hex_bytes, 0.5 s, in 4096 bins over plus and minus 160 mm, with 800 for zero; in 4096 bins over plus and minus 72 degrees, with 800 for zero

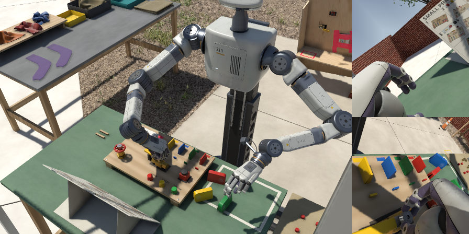R -105 1071 973, -1 100 1, 100 1 5, 13, tips 14 33 124, 25 61 126, 6 62 125, -9 40 63, -21 39 57. L 186 1006 727, -37 87 -33, 65 50 58, 41, tips 15 -19 124, 24 -75 126, 7 -74 125, -10 -40 66, -22 -39 60. Base. Camera 2013, -2 65 76, 100 3 0

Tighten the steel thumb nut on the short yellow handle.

81280380C7FD804E15FFF80C7FF8068008008008008008007FB7FF7CB80680B7D6800800800800800800933800800800800800800800800800800800800800800800800800800
